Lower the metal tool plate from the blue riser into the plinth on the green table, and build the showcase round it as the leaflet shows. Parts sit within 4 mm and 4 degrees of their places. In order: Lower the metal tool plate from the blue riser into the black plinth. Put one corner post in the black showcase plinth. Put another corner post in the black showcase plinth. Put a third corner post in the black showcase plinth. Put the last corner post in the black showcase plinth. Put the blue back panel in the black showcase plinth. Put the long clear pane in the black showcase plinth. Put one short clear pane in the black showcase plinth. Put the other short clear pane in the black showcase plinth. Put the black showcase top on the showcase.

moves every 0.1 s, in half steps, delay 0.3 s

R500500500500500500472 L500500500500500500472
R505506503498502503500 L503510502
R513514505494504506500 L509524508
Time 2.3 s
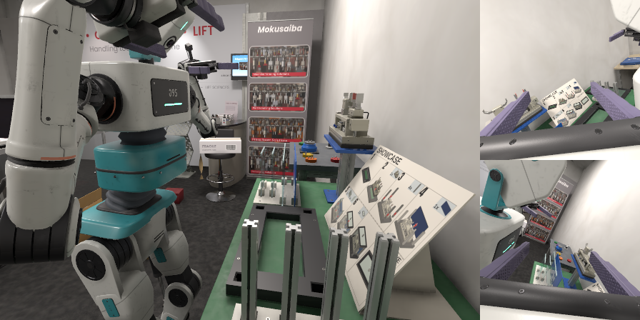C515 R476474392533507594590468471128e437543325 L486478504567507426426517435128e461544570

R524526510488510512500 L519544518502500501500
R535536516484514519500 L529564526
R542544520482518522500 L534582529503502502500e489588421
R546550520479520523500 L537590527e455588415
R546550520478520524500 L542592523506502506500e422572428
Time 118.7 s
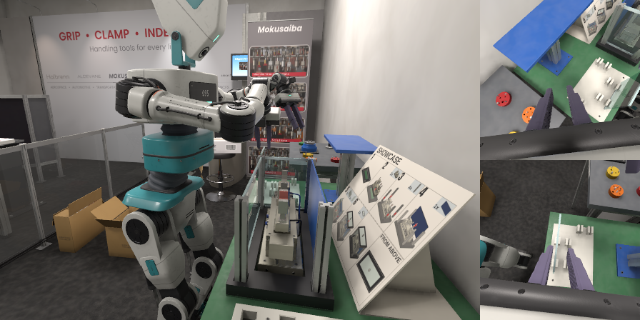C515 R525555511509586550598500481030e500518408 L570540549532582453417500444029e490509621

hold
R500514507
R502528515
R503544525
R503552530
R501548529
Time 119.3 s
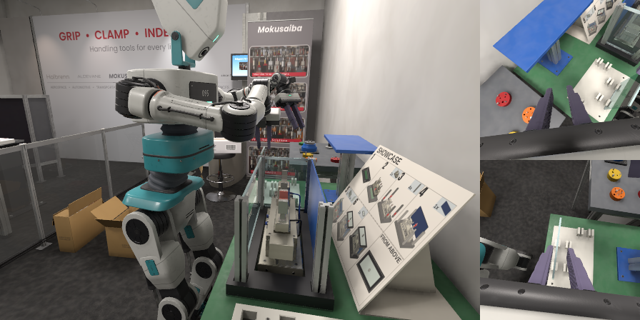C515 R525557513509586550598500482030e500519410 L570540549533582453417500444029e490509621

R503536523501500498470
R502524515
R502516508
R500508504
hold
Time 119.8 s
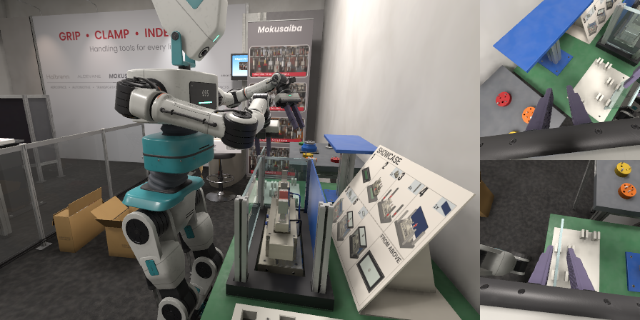C515 R526568520510586550598500482030e501524415 L570540549533582453417500444029e490509621

hold
hold
hold
R500482500
R500462500
R502434501
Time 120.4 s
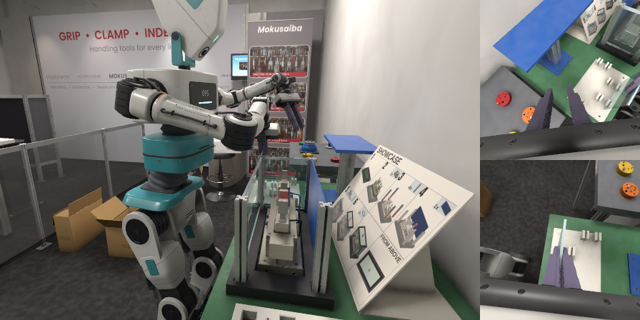C515 R526570521510586550598500482003e501525415 L570540549533582453417500444029e490509621

R500420500
R500430500
R500454500
R500476500
hold
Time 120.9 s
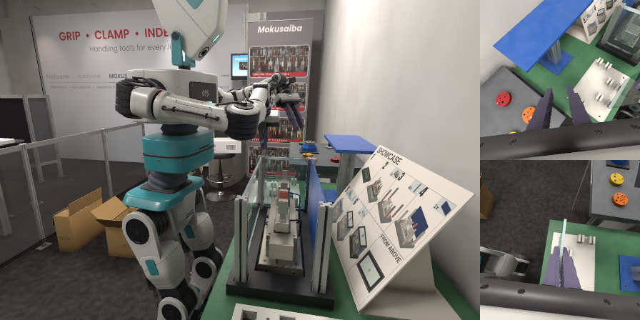C515 R526554521510586550598499482003e503516416 L570540549533582453417500444029e490509621

hold
hold
R500484493
R500464484500502500500
R500438472500504500500
R500418465500506500500
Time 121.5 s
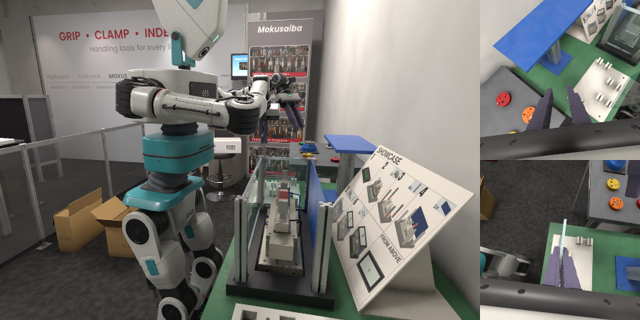C515 R526551521510586550598500482003e503514416 L570540549533582453417500444029e490509621

R499406460500508500500
R500404453500508500500
R499408443500510500500
R501416433502516501500
R502430419500520500500
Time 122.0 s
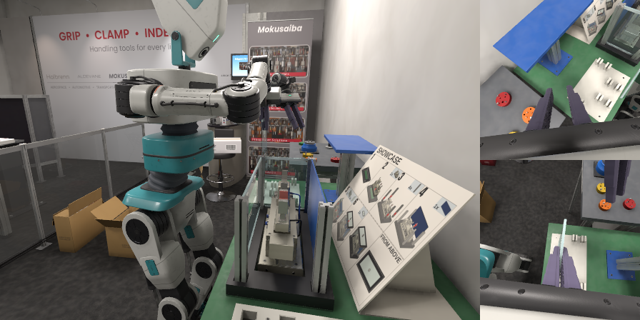C515 R526531512513586550597499476003e502502411 L570540549533582453417500444029e490509621

R503446406500526500500
R501466396500530500500
R500480391499532502500
R501492389499534502500
R502498387500536500500
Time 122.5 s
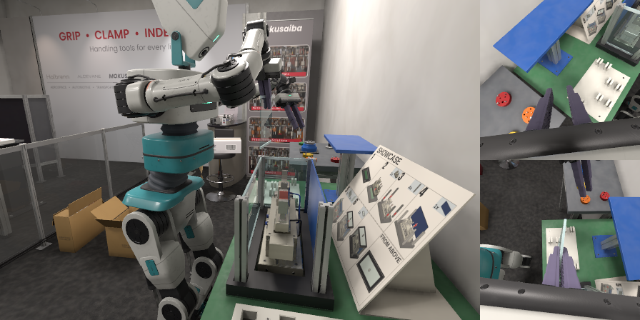C515 R527511487523585547590500456003e495494395 L570540549532582452417500444029e490509621

R502502387500536500500
R502500387499536502500
R500500386499536502500
R500498386500534500500
R500500386500534500500
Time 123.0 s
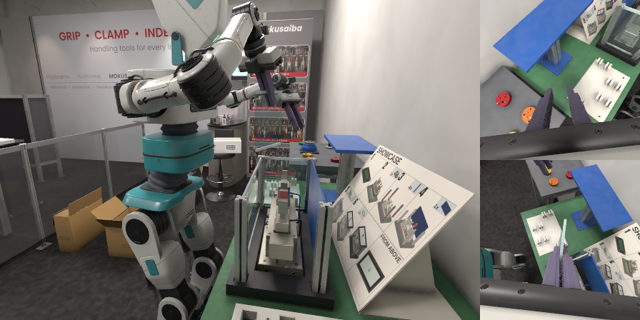C515 R527510459536585538573500431003e479496375 L570540549532582452417500444029e490509621

R500500386499536502500
R500500386499536502500
R500498386500536500500
R499498385500536500500
R498500387499536502500
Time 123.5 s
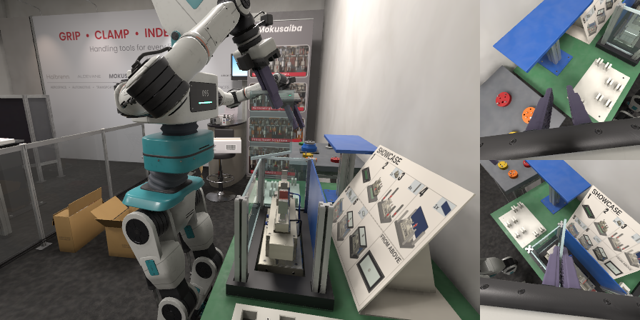C515 R528510428545586524546501411003e461499363 L570540549532582452417500444029e490509621

R498500387497536501500
R498498387498536499500
R497498384500536500500
R496500386500536500500
R496502393500534500500
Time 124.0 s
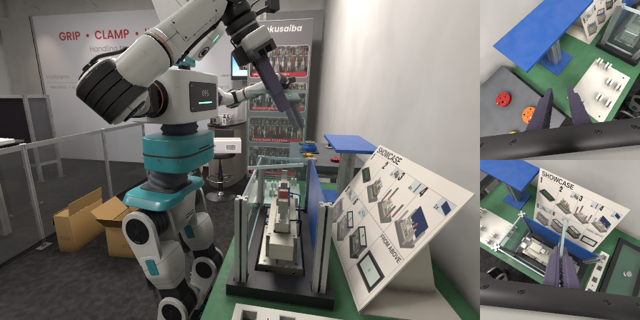C515 R527510397551586508514500401003e446501357 L570540549533582452417500444029e490509621

R498504406500530500500
R498516436498520499500
R499524471497510501500
R500516493
R500504500500500500500
